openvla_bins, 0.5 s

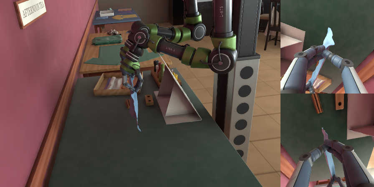R -47 -100 1383, 10 93 36, 99 -10 -2, 0, tips 0 -4 145, 12 0 145, -12 5 147. L -36 -21 1222, 9 87 48, -92 26 -30, 0, tips 0 -3 143, 12 -14 147, -12 -15 144. Base. Camera 743, -7 -90 -42

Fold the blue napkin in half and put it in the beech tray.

159 127 131 128 128 128 0 128 128 128 128 128 128 128 128 128 159 127 131 129 128 127 0 128 128 128 128 128 128 128 128 128 128 128 128
